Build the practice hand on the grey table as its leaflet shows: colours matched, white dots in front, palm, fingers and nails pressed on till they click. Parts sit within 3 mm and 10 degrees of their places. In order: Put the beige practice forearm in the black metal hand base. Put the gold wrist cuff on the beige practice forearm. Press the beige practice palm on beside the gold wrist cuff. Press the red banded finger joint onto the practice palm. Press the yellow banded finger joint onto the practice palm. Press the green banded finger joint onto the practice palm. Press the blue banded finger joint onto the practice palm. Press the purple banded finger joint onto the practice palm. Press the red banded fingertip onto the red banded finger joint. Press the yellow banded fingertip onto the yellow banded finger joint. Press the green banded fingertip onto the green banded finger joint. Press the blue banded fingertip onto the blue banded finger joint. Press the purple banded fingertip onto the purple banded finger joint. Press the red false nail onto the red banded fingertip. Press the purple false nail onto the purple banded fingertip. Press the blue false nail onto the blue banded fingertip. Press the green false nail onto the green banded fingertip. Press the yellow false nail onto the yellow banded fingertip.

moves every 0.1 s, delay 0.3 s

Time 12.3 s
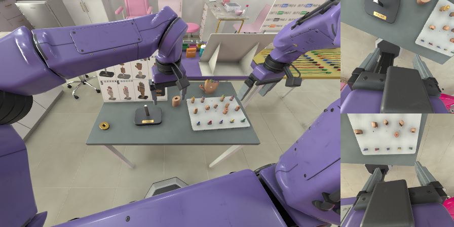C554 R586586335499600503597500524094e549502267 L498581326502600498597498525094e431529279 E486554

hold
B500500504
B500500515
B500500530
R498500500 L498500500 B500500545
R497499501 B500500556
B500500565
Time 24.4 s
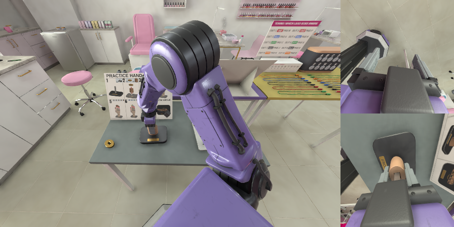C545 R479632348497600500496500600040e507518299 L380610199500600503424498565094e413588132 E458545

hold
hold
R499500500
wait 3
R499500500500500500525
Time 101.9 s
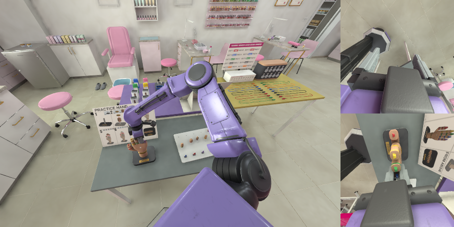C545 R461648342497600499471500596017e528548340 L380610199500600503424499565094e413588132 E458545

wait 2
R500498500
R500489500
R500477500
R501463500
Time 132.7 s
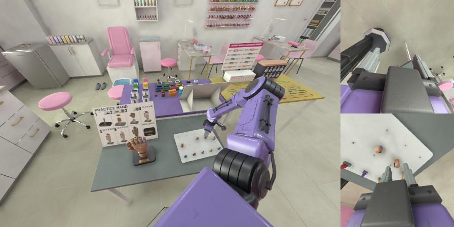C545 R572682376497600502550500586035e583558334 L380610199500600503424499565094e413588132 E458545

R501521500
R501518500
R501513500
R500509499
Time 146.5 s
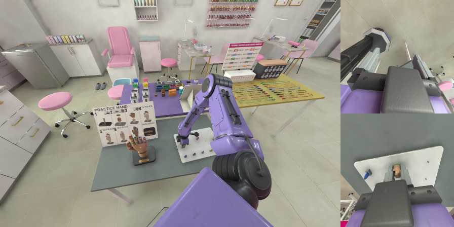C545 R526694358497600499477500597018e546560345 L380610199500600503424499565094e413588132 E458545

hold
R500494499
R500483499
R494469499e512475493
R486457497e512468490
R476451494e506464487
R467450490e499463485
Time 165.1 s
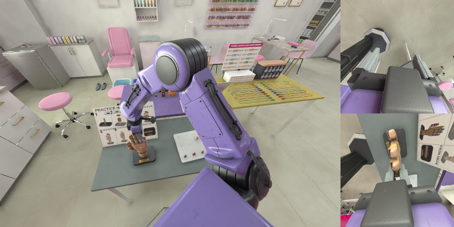C545 R461639343496600500478499598017e507524312 L380611200500600503424498565094e413588133 E458545

hold
hold
R500501500500500499516
hold
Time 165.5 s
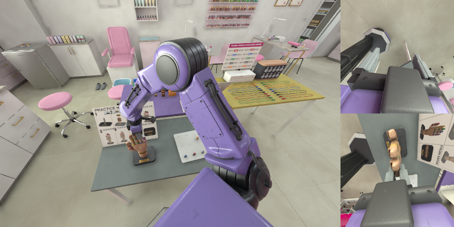C545 R461639342496600500478500598017e507524310 L380610199500600503424499565094e413588132 E458545

hold
hold
R500498500
R500489500
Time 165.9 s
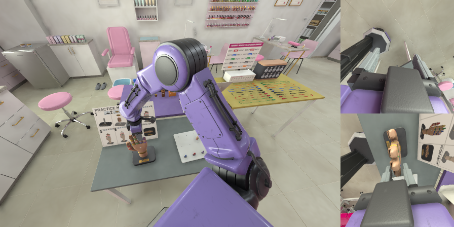C545 R461639342497600500478500598033e507524310 L380610199500600503424499565094e413588132 E458545

R499477500
R501462501
R507454502500498500500
R526470508500495500500
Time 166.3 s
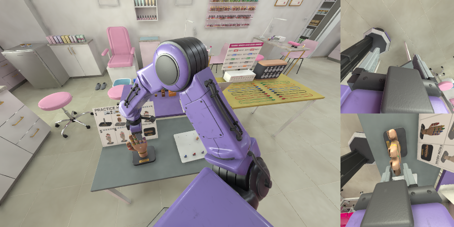C545 R461637342497600500478500598033e507524310 L380610199501600503424499565094e413588132 E458545

R545494514499491500500
R556514519499489500500
R558523521499488500500
R557526520500488500500
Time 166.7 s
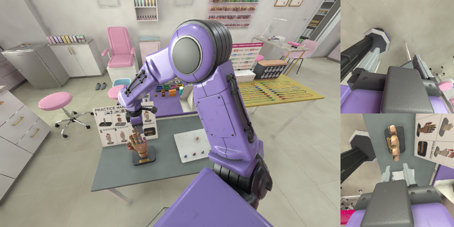C545 R466624344497600500475499597033e516517307 L380611199501600503424499565094e413588133 E458545

R556528518500488500500
R555529517501488499500
R555531518501489499500
R555531518500489499500
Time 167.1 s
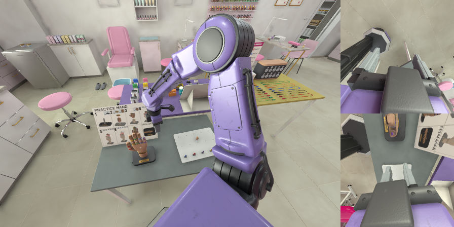C545 R487632351496600498460500592033e528516313 L380610199501600503424499565094e413588132 E458545

R555531519500489500500
R554532518500489500500
R554533517501489500500
R553534517501489499500
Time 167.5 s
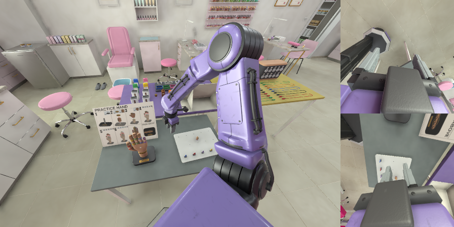C545 R507643358497600498447500585033e538521322 L380611199501600503424499565094e413588132 E458545

R553535517501489499500
R552537518500490499500
R551537518500490500500
R547536517501491500500
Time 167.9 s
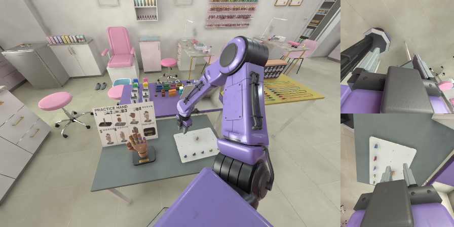C545 R527655365497600498435500576033e549528330 L380610199501600503424498565094e413588132 E458545

R542535515501492500500
R536532512501493500500
R530529511501494500500
R523526508501495499500
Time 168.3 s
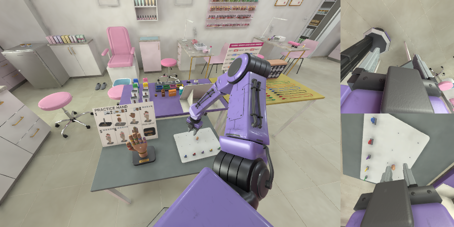C545 R545669371498600497426500568033e561540335 L380610199500600503424499565094e413588132 E458545

R517523506501497499500
R511518503
R506512502500499500500
R503506501
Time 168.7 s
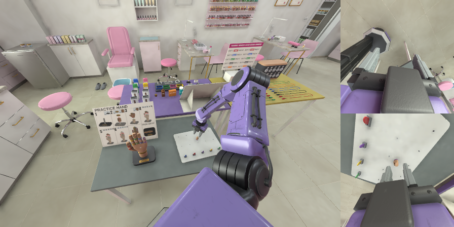C545 R555680375498600497421500562033e569551338 L380610199500600503424498565094e413588132 E458545

R501503501
R500501500
hold
hold
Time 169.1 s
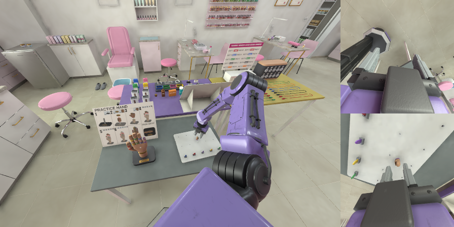C545 R558684376498600497421501561033e571556339 L380610199500600503424499565094e413588132 E458545

R499508500
R499516500500501500500
R500521500500502500500
R500520501
R500515501
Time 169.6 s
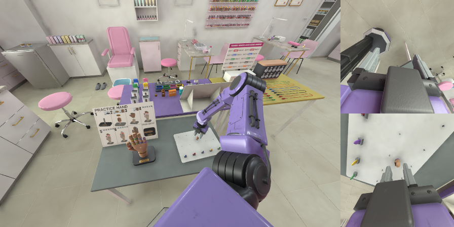C545 R558686376498600497421501561033e571557340 L380611199500600503424499565094e413588132 E458545

R500510501501501500500
R500506500
R499503500
hold
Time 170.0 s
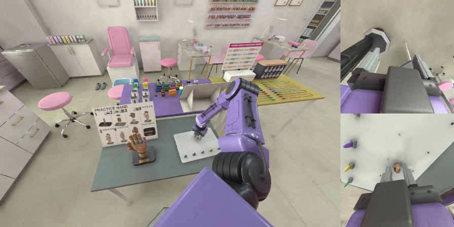C545 R558693376498600497422501562033e569563341 L380610199500600503424499565094e413588132 E458545

hold
hold
R500500500500500500467
hold
hold
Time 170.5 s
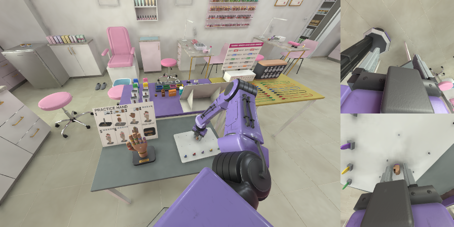C545 R557694376498600498422500563033e569564342 L380611199500600503424499565094e413588132 E458545

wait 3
R500498500
R498489499
R493477498500501501500
R483465494500504500500
